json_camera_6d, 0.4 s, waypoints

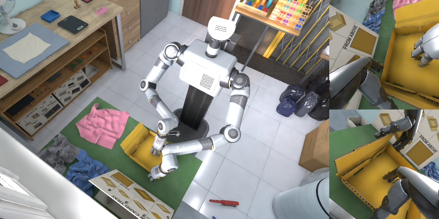R -22 244 1317, 4 31 95, -48 84 -25, 96, tips 17 -16 121, 29 102 125, 6 102 123, -18 107 121. L -22 374 1197, 27 45 85, 94 -31 -13, 96, tips 17 13 121, 29 -106 124, 6 -107 124, -18 -107 121. Base. Camera 1274, 8 -53 -84
{"right": {"position": [-0.022, 0.244, 1.317], "rotation": [0.877, 0.444, -0.183, -0.479, 0.841, -0.251], "gripper": 0.096, "thumb": [0.017, -0.016, 0.121], "index": [0.029, 0.102, 0.125], "middle": [0.006, 0.102, 0.123], "ring": [-0.018, 0.107, 0.121]}, "left": {"position": [-0.022, 0.374, 1.197], "rotation": [-0.203, -0.837, 0.508, 0.942, -0.308, -0.131], "gripper": 0.096, "thumb": [0.017, 0.013, 0.121], "index": [0.029, -0.106, 0.124], "middle": [0.006, -0.107, 0.124], "ring": [-0.018, -0.107, 0.121]}, "base": [0.000, 0.000, 0.000]}

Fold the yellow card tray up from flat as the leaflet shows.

{"right": {"position": [-0.025, 0.249, 1.330], "rotation": [0.877, 0.444, -0.184, -0.477, 0.854, -0.209], "gripper": 0.096, "thumb": [0.018, -0.007, 0.123], "index": [0.030, 0.108, 0.123], "middle": [0.006, 0.113, 0.125], "ring": [-0.018, 0.107, 0.121]}, "left": {"position": [-0.049, 0.352, 1.214], "rotation": [-0.395, -0.792, 0.466, 0.897, -0.442, 0.009], "gripper": 0.096, "thumb": [0.018, 0.012, 0.122], "index": [0.029, -0.108, 0.123], "middle": [0.006, -0.107, 0.124], "ring": [-0.018, -0.107, 0.121]}, "base": [0.000, 0.000, 0.000]}
